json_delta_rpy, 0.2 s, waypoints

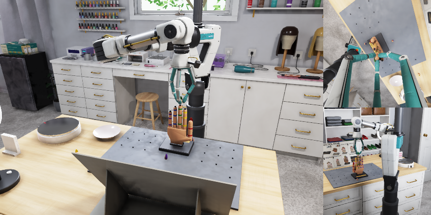R 387 -339 243, -1 2 -100, -23 -97 -2, 11, tips 0 -11 199, 9 5 198, -12 7 199. Base. Camera 1187 -799 611, -83 39 -40, 42 91 -1

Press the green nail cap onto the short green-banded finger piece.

{"arm": {"position": {"x": 1.6, "y": -0.2, "z": -6.9}, "rotation": {"roll": 0.5, "pitch": 0.3, "yaw": 0.4}, "grip": 0.00, "thumb": {"thumb_x": -1.0, "thumb_y": 6.3, "thumb_z": -2.0}, "index": {"index_x": -5.8, "index_y": -3.2, "index_z": -2.1}, "middle": {"middle_x": 10.6, "middle_y": -7.3, "middle_z": -3.9}}, "base": {"forward": -0.2, "left": 0.0, "turn_left": 0.0}}
